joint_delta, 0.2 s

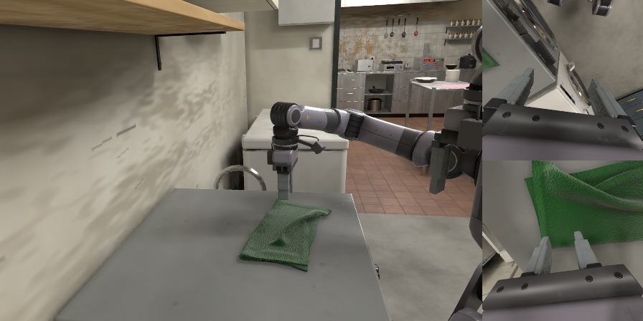R joints 8 97 7 96 -80 103 -120, 346 -529 62, 1 1 -100, 80 60 1, 41. L joints 136 -12 -105 52 -41 101 -118, 398 -69 220, 0 0 -100, 0 100 0, 94. Torso joints 227. Camera 932 122 434, -54 -79 -31, -82 58 -4

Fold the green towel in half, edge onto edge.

R476394619506401610492500 L500502501502499500501500
